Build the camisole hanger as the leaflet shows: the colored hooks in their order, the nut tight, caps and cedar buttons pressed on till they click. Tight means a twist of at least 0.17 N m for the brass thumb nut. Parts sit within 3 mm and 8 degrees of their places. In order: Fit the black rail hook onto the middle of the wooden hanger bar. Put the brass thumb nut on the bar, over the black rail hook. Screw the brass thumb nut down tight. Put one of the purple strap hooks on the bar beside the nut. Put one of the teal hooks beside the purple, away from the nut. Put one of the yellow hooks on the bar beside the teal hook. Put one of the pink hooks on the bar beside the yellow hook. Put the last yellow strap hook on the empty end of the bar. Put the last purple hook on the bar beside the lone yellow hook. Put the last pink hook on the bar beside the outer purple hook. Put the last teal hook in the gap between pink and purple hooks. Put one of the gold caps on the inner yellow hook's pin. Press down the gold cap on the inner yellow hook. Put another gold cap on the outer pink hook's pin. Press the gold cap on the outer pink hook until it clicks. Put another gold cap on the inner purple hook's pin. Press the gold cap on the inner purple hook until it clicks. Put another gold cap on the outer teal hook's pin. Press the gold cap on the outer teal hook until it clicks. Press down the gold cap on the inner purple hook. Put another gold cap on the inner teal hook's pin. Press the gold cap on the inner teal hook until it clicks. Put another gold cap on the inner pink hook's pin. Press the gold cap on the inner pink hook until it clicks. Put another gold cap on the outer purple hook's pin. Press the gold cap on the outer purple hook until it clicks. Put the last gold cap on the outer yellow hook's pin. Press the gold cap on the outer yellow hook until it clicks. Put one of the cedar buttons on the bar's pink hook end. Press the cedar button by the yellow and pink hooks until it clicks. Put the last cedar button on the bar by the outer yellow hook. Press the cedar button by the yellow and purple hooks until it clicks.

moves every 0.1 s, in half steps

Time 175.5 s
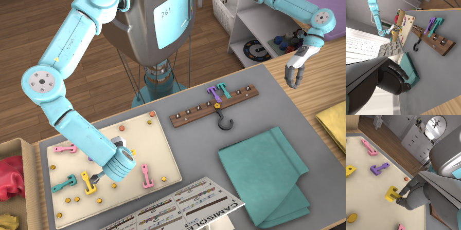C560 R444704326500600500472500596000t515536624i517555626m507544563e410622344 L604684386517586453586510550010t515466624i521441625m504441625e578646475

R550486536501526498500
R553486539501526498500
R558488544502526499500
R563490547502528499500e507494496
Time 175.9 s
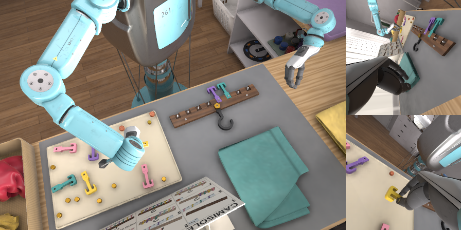C560 R457701335500600501493499600000t515536624i517555626m507544563e410622344 L604684386517586453586510550010t515466624i521441625m504441625e578646475

R567490548500528500500
R570490549499526498500
R573492554501526498500
R576492558502526499500
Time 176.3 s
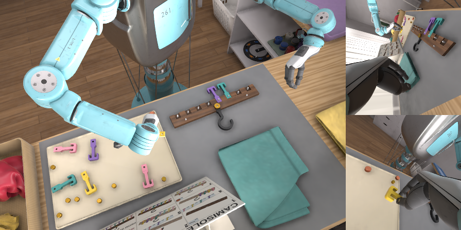C560 R473699346501600501513499599000t515536624i517555626m507544563e413622343 L604684386517586453586510550010t515466624i521441625m504441625e578646475

R577494559502526499500t506522491m500501500
R579496561501526498500
R582496562501528498500
R582496562499528498500e539508491
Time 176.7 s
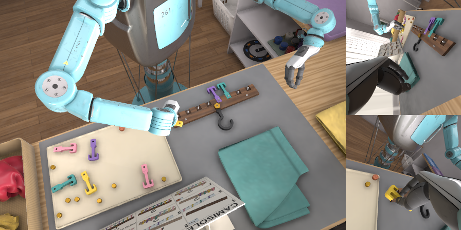C560 R490698359501600501532498595000t517536624i517555626m507545563e419625342 L604684386517586453586510550010t515466624i521441625m504441625e578646475

R582498562499526498500
R582500562501526498500
R582502562502526499500
R581502560500526500500
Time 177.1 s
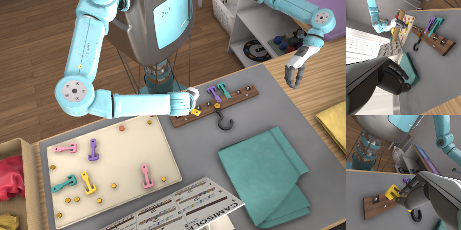C560 R508698372501600501550498587000t517536624i517555626m507545563e430628340 L604684386517586453586510550010t515466624i521441625m504441625e578645475

R581504558499528498500e563510497
R578504557499528498500
R574506556499526498500t502522491
R571508555499526498500
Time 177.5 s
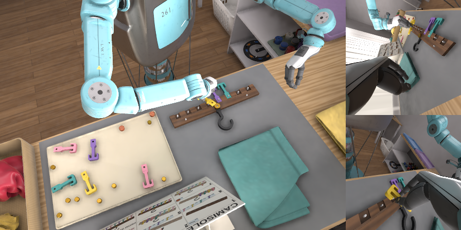C560 R524699385502600501566498575000t517536624i517555626m507545563e444631340 L604684386517586453586510550010t515466624i521441625m504441625e578645475

R568510551501528498500
R565510548501528498500
R558512544499526498500
R555512541499526498500
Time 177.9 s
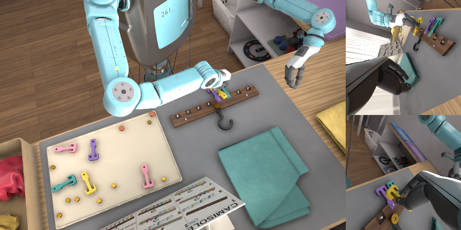C560 R538701395503600501579497561000t517536624i517555626m507545563e457635343 L604684386517586453586510550010t515466624i521441625m504441625e578645475

R550512536499528498500
R547512535499528498500e542528525
R542514532500528500500
R539512527500526500500
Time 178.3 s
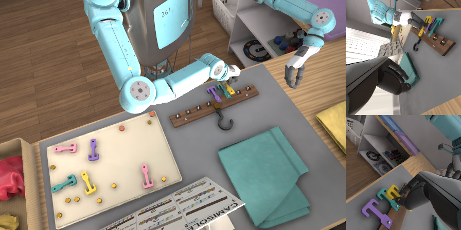C560 R548704402503600500590497544000t517536624i517555626m507545563e466642348 L604684386517586453586510550010t515466624i521441625m504441625e578646475

R532512524499524498500
R529514521499522498500
R524516518499518498500
R521514517500514500500
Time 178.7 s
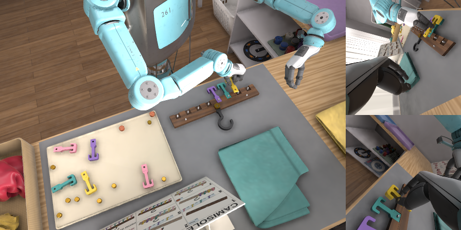C560 R554707406504600500595497530000t517536624i517555626m507545563e471648354 L604684386517586453586510550010t515466624i521441625m504441625e578646475

R516514514500510500500
R513514511498508501500t501522491
R510512507
R508512506
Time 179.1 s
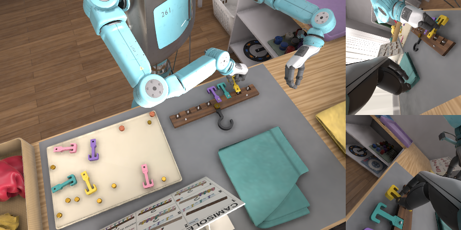C560 R557710408503600499597497525000t516536624i517555626m507545563e474651358 L604684386517586453586510550010t515466624i521441625m504441625e578646475

R505512505
R503510503
R502508501
R502508501
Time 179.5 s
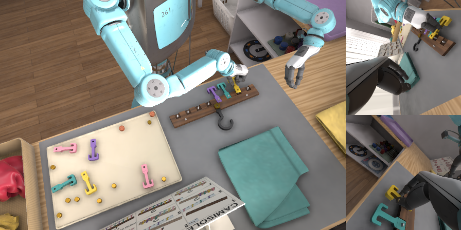C560 R557712409503600499597497526000t516536624i517555626m507545563e475652359 L604684386517586453586510550010t515466624i521441625m504441625e578646475

hold
R500502500
hold
hold
R499502498503492497500
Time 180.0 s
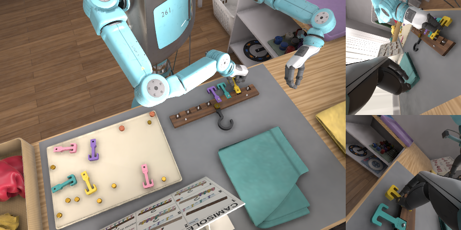C560 R558713409503600499596497526000t516536624i517555626m507545563e475653360 L604684386517586453586510550010t515466624i521441625m504441625e578646475

R499502498505482496500
R499504496505478496500
R499504496505478496500
R499504498505486496500
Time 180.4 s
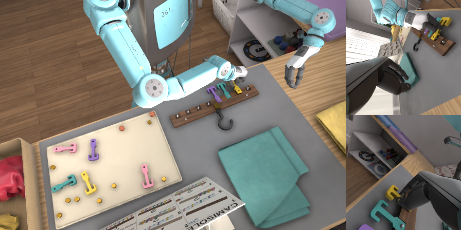C560 R557713408506600504591493540000t516536624i517555626m507545563e474650357 L604684386517586453586510550010t515466624i521441625m504441625e578646475

hold
R498500501
hold
hold
R501500502501500502500
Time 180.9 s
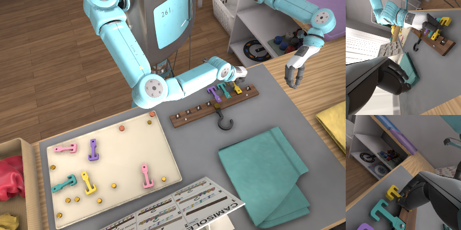C560 R557713409507600504591492541000t516536624i517555626m507545563e474650357 L604684386517586453586510550010t515466624i521441625m504441625e578646475

R501502502499502502500
R501504502499502502500
R499504502
R498504501
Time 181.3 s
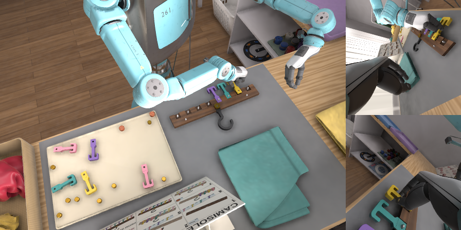C560 R557714409505600504591494540000t516536624i517555626m507545563e475650357 L604684386517586453586510550010t515466624i521441625m504441625e578646475

R500504500
hold
hold
hold
R499502498
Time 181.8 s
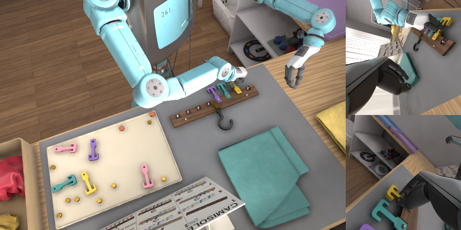C560 R557715409505600504591494540000t516536624i517555626m507545563e475650358 L604684386517586453586510550010t515466624i521441625m504441625e578646475

R499504498501500498500
R499508498
R500508500
R500506500
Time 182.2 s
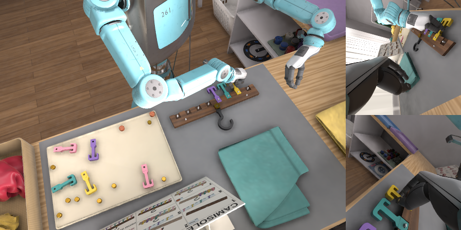C560 R557716409506600505591492540000t516536624i517555626m507545563e474651358 L604684386517586453586510550010t515466624i521441625m504441625e578646475

R500506500
hold
hold
hold
Rt500511496i502488495
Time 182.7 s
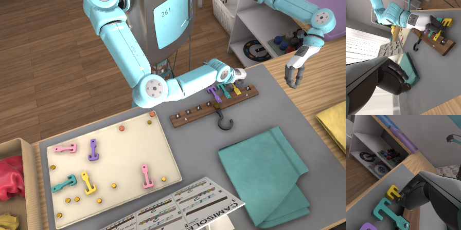C560 R557717409506600505591492540000t516536624i517555626m507545563e474651358 L604684386517586453586510550010t515466624i521441625m504441625e578646475

Rt500500499i500499500
Rt500499500i500501500
Rt501499500i500502500
Rt500499500i500502499
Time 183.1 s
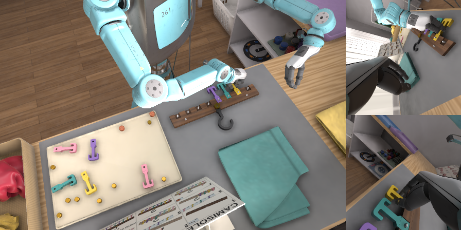C560 R557717409506600505591492540003t516534624i517557626m507545563e474651358 L604684386517586453586510550010t515466624i521441625m504441625e578646475

Rt500498500i499502500
Rt500492500i499509499m500498503
Rt499494500i499508500m500499504
Rt499497500m499499507
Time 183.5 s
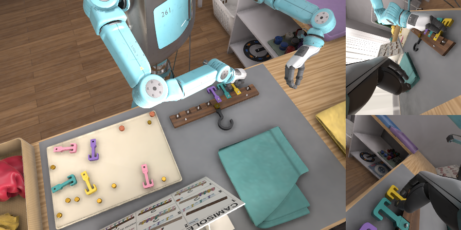C560 R557717409506600505591492540011t516528624i516563625m507544565e474651358 L604684386517586453586510550010t515466624i521441625m504441625e578646475

hold
Rm500500503
Rm500500502
Rm500500502
Rm500500502
Rm500500502
Rm500500502
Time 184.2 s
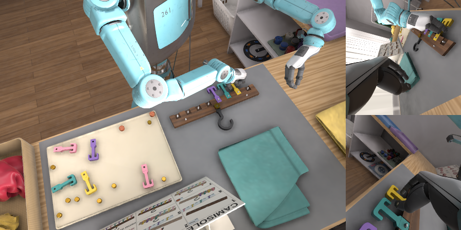C560 R557717409506600505591492540012t515528624i515566625m506543572e474651358 L604684386517586453586510550010t515466624i521441625m504441625e578646475

R500496500m500500502
R500494500
R499492498
R497492497e500490494
